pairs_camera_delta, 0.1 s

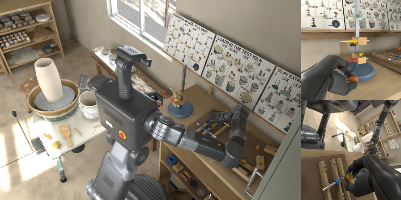R 379 154 1576, 4 47 88, -98 -15 12, 17, tips 14 32 124, 24 65 126, 6 62 125, -10 43 56, -22 42 51. L 68 30 1836, 64 75 16, -75 66 -8, 9, tips 15 -34 125, 24 -59 126, 6 -58 126, -10 -42 59, -21 -40 54. Base. Camera 1315, 0 -74 -67

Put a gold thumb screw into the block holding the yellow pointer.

R: position x=-40 y=-35 z=+15 rotation rx=+0.5 ry=+1.1 rz=+2.1 grip=-15 thumb thumb_x=+3 thumb_y=+16 thumb_z=-4 index index_x=-1 index_y=-10 index_z=-3 middle middle_x=+0 middle_y=-6 middle_z=-2 ring ring_x=+0 ring_y=-1 ring_z=+0 little little_x=+1 little_y=+0 little_z=+0 | L: position x=+0 y=+0 z=+0 grip=-9 thumb thumb_x=+0 thumb_y=-7 thumb_z=-2 index index_x=+0 index_y=+3 index_z=-1 middle middle_x=+0 middle_y=+4 middle_z=-2 ring ring_x=+0 ring_y=+0 ring_z=+0 little little_x=+1 little_y=+1 little_z=+0 | base forward=+0 left=+0 turn_left=+0.0
